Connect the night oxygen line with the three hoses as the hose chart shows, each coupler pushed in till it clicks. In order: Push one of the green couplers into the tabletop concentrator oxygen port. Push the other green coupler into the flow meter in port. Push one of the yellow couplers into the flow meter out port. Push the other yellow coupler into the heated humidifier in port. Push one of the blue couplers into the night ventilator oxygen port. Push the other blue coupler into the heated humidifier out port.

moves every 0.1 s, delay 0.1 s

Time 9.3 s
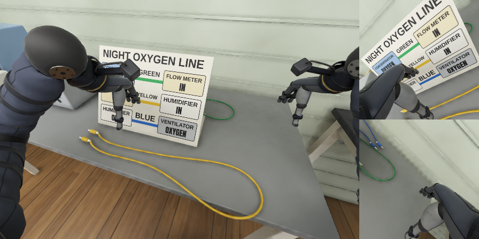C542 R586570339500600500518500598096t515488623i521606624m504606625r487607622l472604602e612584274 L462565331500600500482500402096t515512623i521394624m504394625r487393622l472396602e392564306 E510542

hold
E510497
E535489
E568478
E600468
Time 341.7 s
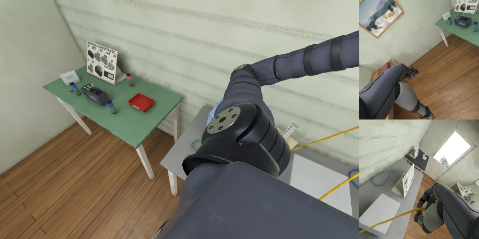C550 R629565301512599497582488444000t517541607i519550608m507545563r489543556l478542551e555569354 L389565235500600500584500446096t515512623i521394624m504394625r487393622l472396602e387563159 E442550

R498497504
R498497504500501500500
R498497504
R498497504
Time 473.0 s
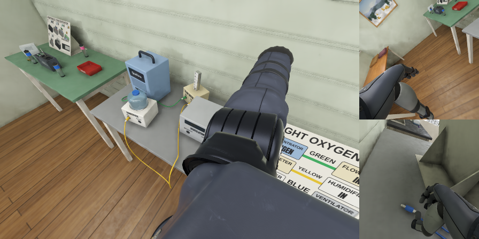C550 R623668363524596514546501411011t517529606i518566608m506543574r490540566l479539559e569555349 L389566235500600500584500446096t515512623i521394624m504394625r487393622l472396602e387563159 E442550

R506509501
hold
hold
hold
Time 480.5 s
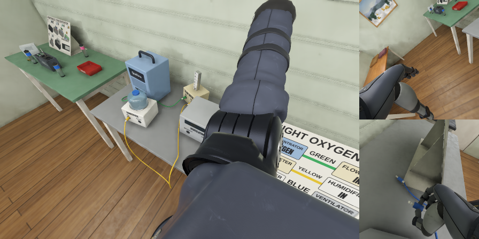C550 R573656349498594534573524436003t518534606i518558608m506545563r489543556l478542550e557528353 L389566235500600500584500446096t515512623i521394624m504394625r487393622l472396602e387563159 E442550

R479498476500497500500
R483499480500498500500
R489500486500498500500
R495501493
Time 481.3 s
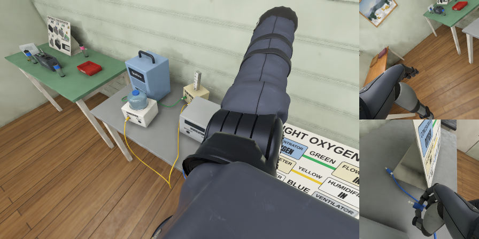C550 R563656337496594534577524441003t518534606i518558608m506545563r489543556l478542550e560531352 L389566235500600500584500446096t515512623i521394624m504394625r487393622l472396602e387563159 E442550

hold
hold
R495500495500499499500
R490501490499499498500
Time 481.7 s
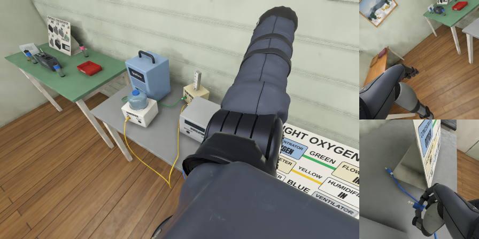C550 R563656338496594533577524441003t518534606i518558608m506545563r489543556l478542550e560531353 L389566235500600500584500446096t515512623i521394624m504394625r487393622l472396602e387563159 E442550

R485501486499499498500
R482502485499499498500
R480503487499498497500
R479504490499498497500
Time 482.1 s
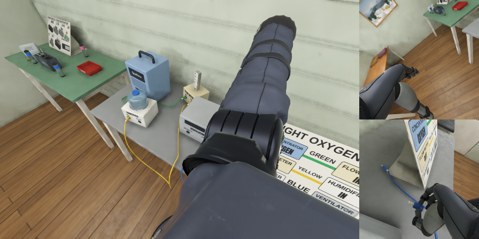C550 R557656332498595532579521442003t518534606i518558608m506545563r489543556l478542550e562537353 L389566235500600500584500446096t515512623i521394624m504394625r487393622l472396602e387563159 E442550

R478504493499499497500
R478505497498499496500
R477505499498499495500
R475505501498499495500
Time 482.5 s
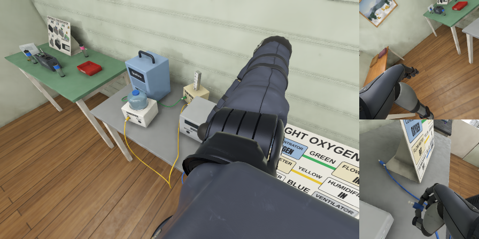C550 R548658329503595530581515443003t518534606i518558608m506545563r489543556l478542550e566549352 L389566235500600500584500446096t515512623i521394624m504394625r487393622l472396602e387563159 E442550

R475506503498499496500
R475507505498500496500
R476507507499500496500
R478506508499499496500
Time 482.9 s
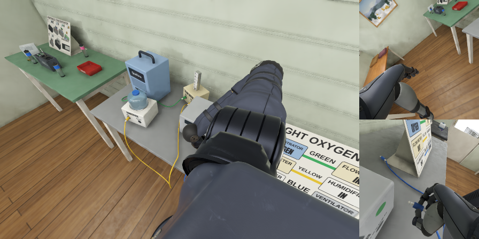C550 R538660330508596527582509444003t518534606i518558608m506545563r489543556l478542550e568566349 L389566235500600500584500446096t515512623i521394624m504394625r487393622l472396602e387563159 E442550

R480507510498499497500
R481508512498499498500
R485507512499499498500
R489505509499499498500
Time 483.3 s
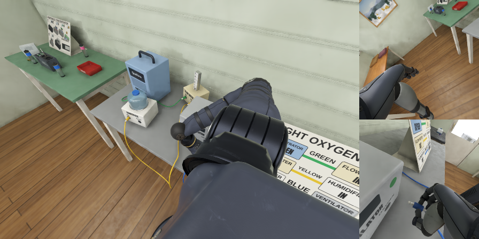C550 R528664335513596523583502444003t518534606i518558608m506545563r489543556l478542550e564579346 L389566235500600500584500446096t515512623i521394624m504394625r487393622l472396602e387563159 E442550

R494502505
hold
hold
hold
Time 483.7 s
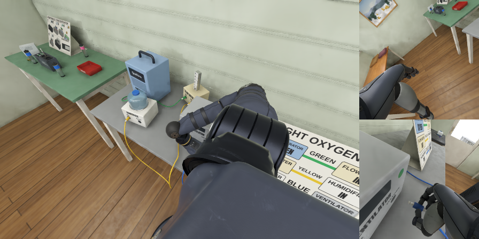C550 R525665337515596523584500445003t518534606i518558608m506545563r489543556l478542550e562583346 L389566235500600500584500446096t515512623i521394624m504394625r487393622l472396602e387563159 E442550

hold
hold
R501503501
R503506503
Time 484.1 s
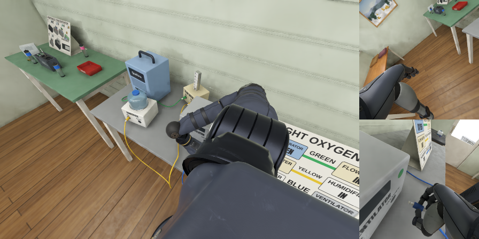C550 R525665337515596523584500445003t518534606i518558608m506545563r489543556l478542550e562582346 L389566235500600500584500446096t515512623i521394624m504394625r487393622l472396602e387563159 E442550

R504507505
R505507506501500500500
R506507507
R506506508
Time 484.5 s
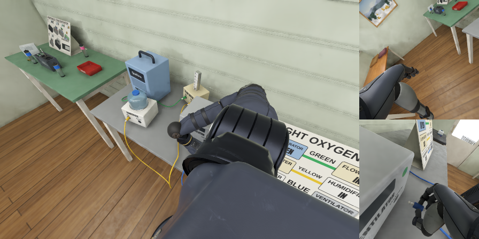C550 R527668339515596523584500445003t518534606i518558608m506545563r489543556l478542550e562583346 L389566235500600500584500446096t515512623i521394624m504394625r487393622l472396602e387563159 E442550

R505504508
R503503506
hold
hold
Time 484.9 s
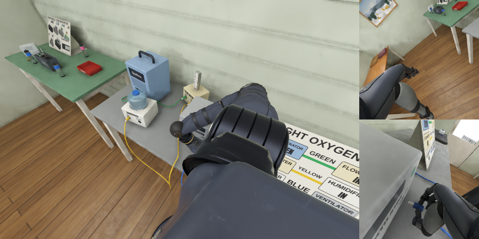C550 R529670342515596523584501445003t518534606i518558608m506545563r489543556l478542550e563582346 L389566235500600500584500446096t515512623i521394624m504394625r487393622l472396602e387563159 E442550

R500500500
hold
hold
R501500501
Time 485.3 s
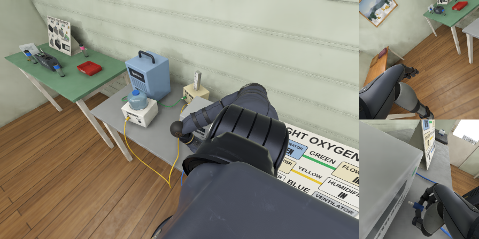C550 R529670342515596524584501445003t518534606i518558608m506545563r489543556l478542550e563582346 L389566235500600500584500446096t515512623i521394624m504394625r487393622l472396602e387563159 E442550

R501499503
R501499504
R501500504
R501500504
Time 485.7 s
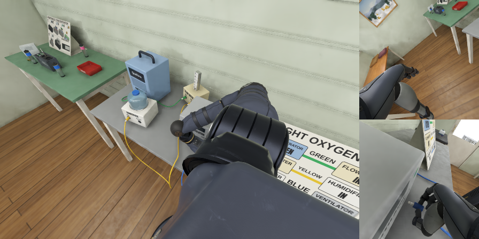C550 R529670343515596524584501445003t518534606i518558608m506545563r489543556l478542550e563581346 L389566235500600500584500446096t515512623i521394624m504394625r487393622l472396602e387563159 E442550

R501500503
R501500502
R501500501
R501500501
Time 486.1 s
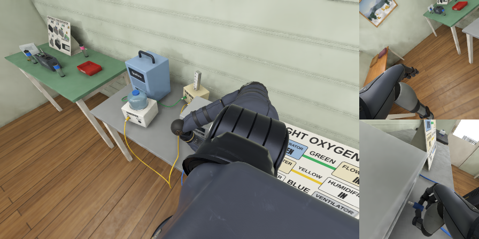C550 R530670345515596524584501445003t518534606i518558608m506545563r489543556l478542550e563581346 L389566235500600500584500446096t515512623i521394624m504394625r487393622l472396602e387563159 E442550

R501500501
R501500501
R501500502
R501500502
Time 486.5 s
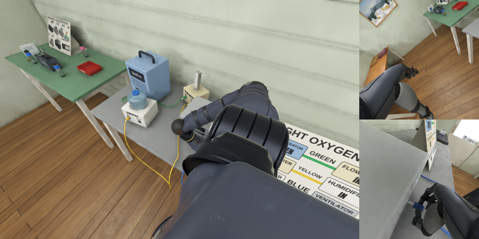C550 R530670345515596524584501445003t518534606i518558608m506545563r489543556l478542550e563580346 L389566235500600500584500446096t515512623i521394624m504394625r487393622l472396602e387563159 E442550

R501500502
hold
R502500501
R502500502
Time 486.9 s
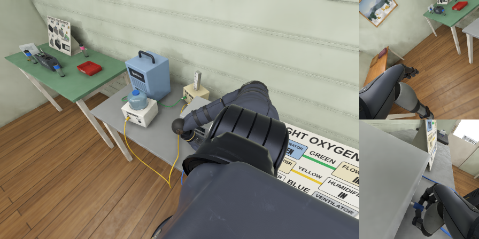C550 R530670346515596524584501445003t518534606i518558608m506545563r489543556l478542550e563580346 L389566235500600500584500446096t515512623i521394624m504394625r487393622l472396602e387563159 E442550

hold
R501500502
R502499502
R502499502i501493496
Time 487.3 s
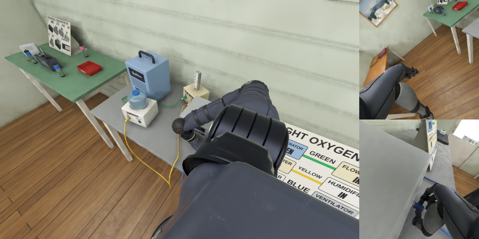C550 R531670347515596524584501445003t518534606i518558608m506545563r489543556l478542550e563580347 L389566235500600500584500446096t515512623i521394624m504394625r487393622l472396602e387563159 E442550

R500500500t501508496i501491495
Ri502491495
hold
hold
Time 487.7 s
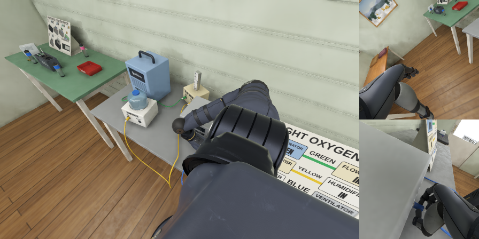C550 R531670347515596524584501445003t518534606i518558607m506545563r489543556l478542550e563579347 L389566235500600500584500446096t515512623i521394624m504394625r487393622l472396602e387563159 E442550

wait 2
Rt501504498i501494497
R501500501
hold
R501501502t501505498i501493497
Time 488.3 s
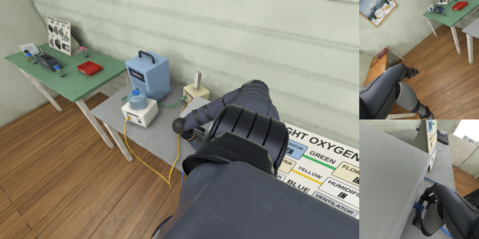C550 R531670347515596524584501445003t518534606i519558608m506545563r489543556l478542550e563579347 L389566235500600500584500446096t515512623i521394624m504394625r487393622l472396602e387563159 E442550

R501501503t501507497i501492496
R502500503t501508496i501491495
Rt502510495i502489494
Rt502511495i502488494
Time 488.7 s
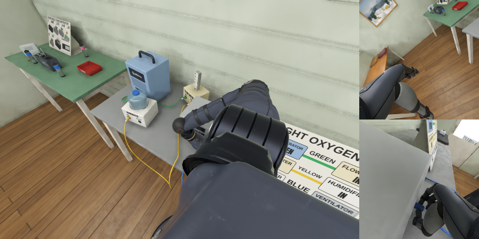C550 R531670347515596524584501445003t517534606i518558607m506545563r489543556l478542550e564579347 L389566235500600500584500446096t515512623i521394624m504394625r487393622l472396602e387563160 E442550

Rt502512494i502487493
hold
hold
Ri497487492
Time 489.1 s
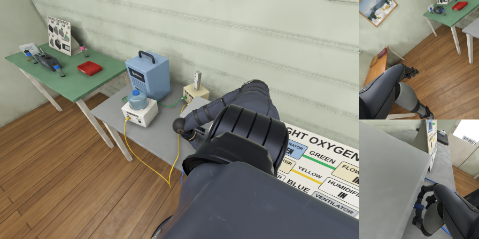C550 R532670347515596523583500445002t518534605i525557608m506545563r489543556l478542550e564579347 L389566235500600500584500446096t515512623i521394624m504394625r487393622l472396602e387563160 E442550

hold
hold
hold
hold
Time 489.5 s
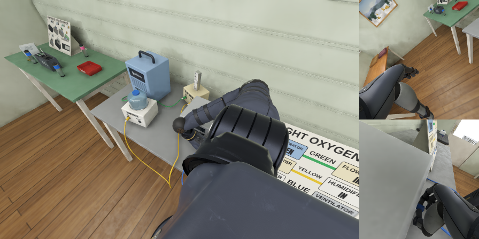C550 R532670347515596524584501445002t517535605i518558608m506545563r489543556l478542550e564579347 L389566235500600500584500446096t515512623i521394624m504394625r487393622l472396602e387563159 E442550

Rt504514493i503485491l501500501
Rt505520488i505480486
Rt505521487i505480485
R501500502t504523487i505478485
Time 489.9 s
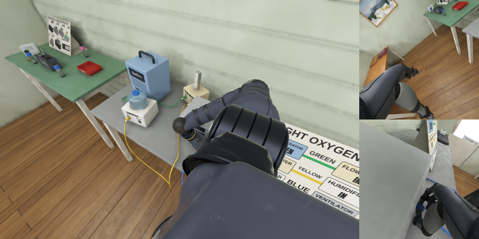C550 R532670347515596524584501445002t518535605i519557607m506545563r489543556l478542551e564579347 L389566235500600500584500446096t515512623i521394624m504394625r487393622l472396602e387563159 E442550

R501500502
R501500502500501500500
R501500503
R502501503500501500500
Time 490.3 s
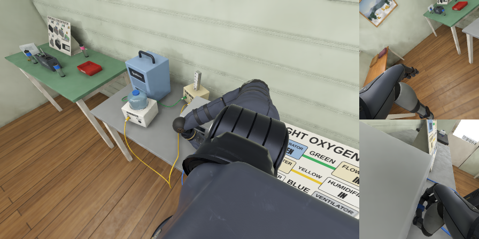C550 R532670348515596524583500445001t517535605i518557608m506545563r489543556l478542551e564579347 L389566235500600500584500446096t515512623i521394624m504394625r487393622l472396602e387563160 E442550

R502501503500501500500
R502501503500501500500
R503501504500501500500
R503501505500501500500
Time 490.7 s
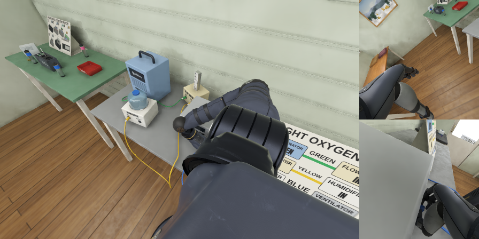C550 R532670348515596523583500444001t517535605i518558608m506545563r489543556l478542551e564579347 L389566235500600500584500446096t515512623i521394624m504394625r487393622l472396602e387563160 E442550

R503501504500502500500
R503501504
R503501505500501500500
R503501506500501500500
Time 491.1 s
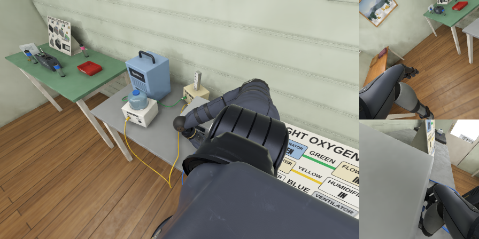C550 R532670349516596523581500442001t516535605i518558608m506545563r489543556l478542551e564578347 L389566235500600500584500446096t515512623i521394624m504394625r487393622l472396602e387563160 E442550

R504501506
R504501506500501500500
R504501506
R505501506500501500500
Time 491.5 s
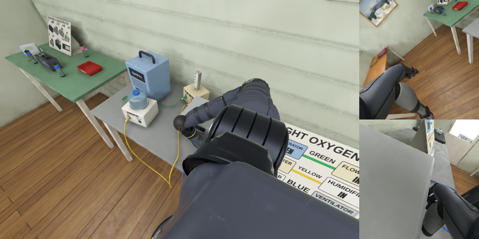C550 R533670349516596522581500441001t516535605i518558608m506545563r489543556l478542551e564578348 L389566235500600500584500446096t515512623i521394624m504394625r487393622l472396602e387563160 E442550

R505501507
R505501507500501500500
R505501507t507522487i505478484
R505502507500501500500
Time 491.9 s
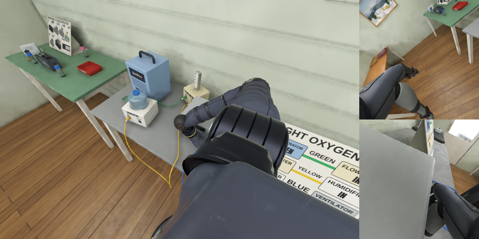C550 R533670350516596522580500440001t515535605i518558608m506545563r489543556l478542551e564578348 L389566235500600500584500446096t515512623i521394624m504394625r487393622l472396602e387563160 E442550

hold
hold
R504501504
hold
hold
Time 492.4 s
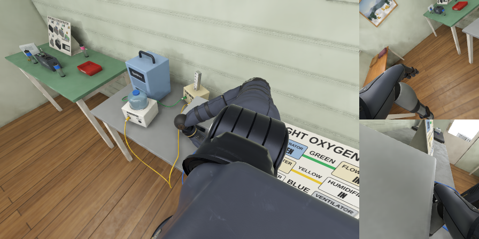C550 R533670350516596522579500439001t516535605i519557607m506545563r489543556l478542551e564577348 L389566235500600500584500446096t515512623i521394624m504394625r487393622l472396602e387563160 E442550

R503501503
R502501502
R502501501
R501501501
R501501500
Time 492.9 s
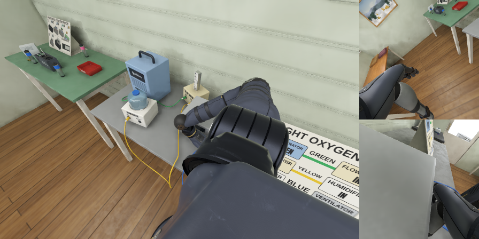C550 R533670350516596522579500439001t517535605i519557607m506545563r489543556l478542551e564578347 L389566235500600500584500446096t515512623i521394624m504394625r487393622l472396602e387563160 E442550

hold
R500501499t506522487
R500501498
R500501497
hold
